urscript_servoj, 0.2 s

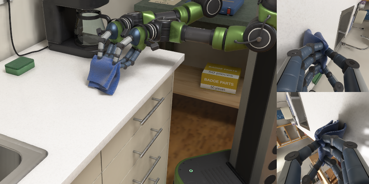R joints -8 0 90 104 -34 83, 626 -10 96, 60 60 -53, -43 -31 -84, 0, tips 0 -12 144, 12 6 145, -12 5 146. L joints -43 5 85 -99 -72 -83, 586 45 98, 76 37 -53, 44 30 85, 1, tips 0 11 146, 12 -8 145, -12 -5 146. Torso joints 735. Camera 882 1086 596, -29 -82 -49, -94 33 2
servoj([-0.1437, 0.0083, 1.5649, 1.8148, -0.5990, 1.4425]) # right
rq_move(254) # right
set_thumb([0.000, -0.012, 0.144]) # right
set_index([0.012, 0.006, 0.145]) # right
set_middle([-0.012, 0.005, 0.146]) # right
servoj([-0.7468, 0.0876, 1.4756, -1.7225, -1.2582, -1.4444]) # left
rq_move(254) # left
set_thumb([0.000, 0.011, 0.146]) # left
set_index([0.012, -0.008, 0.145]) # left
set_middle([-0.012, -0.005, 0.146]) # left
set_torso([0.735])

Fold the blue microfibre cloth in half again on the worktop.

servoj([-0.1519, -0.0012, 1.6257, 1.6433, -0.5959, 1.5158]) # right
rq_move(255) # right
set_thumb([0.000, 0.012, 0.130]) # right
set_index([0.012, -0.011, 0.136]) # right
set_middle([-0.012, -0.015, 0.135]) # right
servoj([-0.7495, 0.0720, 1.5002, -1.6861, -1.2802, -1.3592]) # left
rq_move(255) # left
set_thumb([0.000, -0.017, 0.129]) # left
set_index([0.012, 0.010, 0.136]) # left
set_middle([-0.012, 0.016, 0.135]) # left
